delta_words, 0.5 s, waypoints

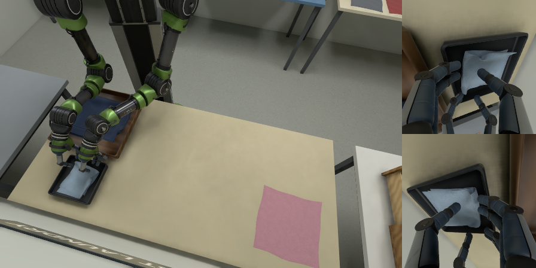R -573 956 352, 6 96 -29, 45 23 86, 30, tips 0 -24 145, 12 23 147, -12 23 147. L -481 951 324, -22 94 -24, -37 -31 -88, 30, tips 0 24 146, 12 -23 146, -12 -23 147. Base. Camera 1016, 3 88 47, 100 -3 0

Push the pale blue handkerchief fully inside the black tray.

R left 4 up 34 away 11 tipaway 2 close 1t500500500i500501500m500500500 L right 9 up 31 near 2 tipaway 7 tipright 2 open 1t500500500i500500500m500500500 B500500500
